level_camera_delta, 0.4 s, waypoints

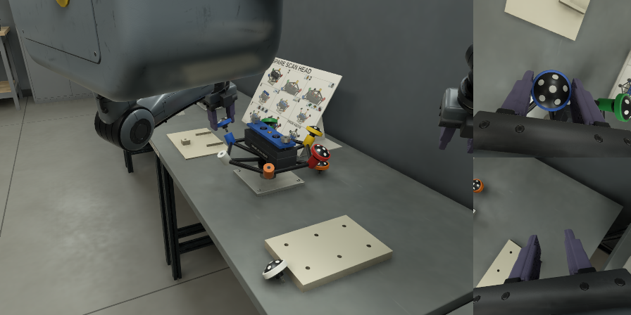R 413 265 625, 22 82 53, 93 0 -38, 36. L -46 380 1069, 5 96 27, 81 -20 55, 52. Base. Camera 531, 0 43 90, 100 0 0

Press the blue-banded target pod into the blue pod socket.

R500500500 L501502500500500500490 B500500500
